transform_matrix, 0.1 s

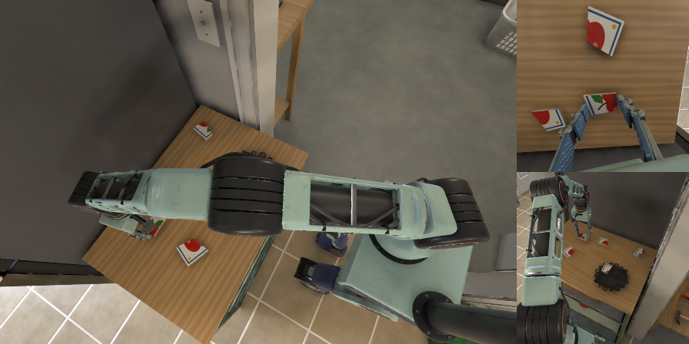R 625 269 41, 3 2 -100, -21 98 1, 62. Base. Camera 248 239 775, 22 -33 -92, -88 -48 -3
matrix: -0.978 -0.208 0.035 0.625 -0.207 0.978 0.017 0.269 -0.037 0.009 -0.999 0.041; gripper: 0.062
base: 0.000 0.000 0.000

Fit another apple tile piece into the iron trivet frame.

matrix: -0.939 -0.302 0.164 0.612 -0.295 0.953 0.067 0.247 -0.177 0.014 -0.984 0.057; gripper: 0.056
